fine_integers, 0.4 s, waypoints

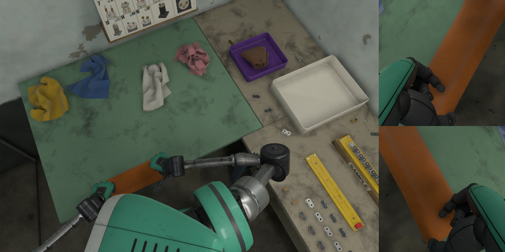R 318 -121 839, -11 -6 -99, 86 49 -13, 22, tips 15 21 124, 15 73 126, 6 43 74, -10 40 66, -21 39 59. L 313 100 840, -12 7 -99, -86 50 14, 22, tips 15 -21 124, 15 -73 126, 7 -44 74, -10 -40 66, -21 -39 59. Base. Camera -5 -93 2042, 35 -17 -92, -45 -89 0
31810,-12096,83925,-15375,-26577,1702,2207,1461,2109,12438,1500,7295,12603,640,4336,7395,-1029,4043,6597,-2111,3913,5946,31256,9952,83978,15326,-26569,-1857,2197,1458,-2119,12447,1484,-7269,12559,662,-4361,7421,-1020,-4031,6587,-2127,-3885,5942,0,0,0

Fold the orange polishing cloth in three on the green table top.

29983,-12035,83590,-15333,-26505,1832,2149,1474,2096,12440,1557,7177,12527,634,4385,7336,-1043,4081,6508,-2084,3905,5951,29805,9930,83952,15305,-26547,-1905,2145,1471,-2108,12449,1543,-7145,12460,653,-4376,7361,-1024,-3990,6647,-2069,-3961,5863,1,1,0
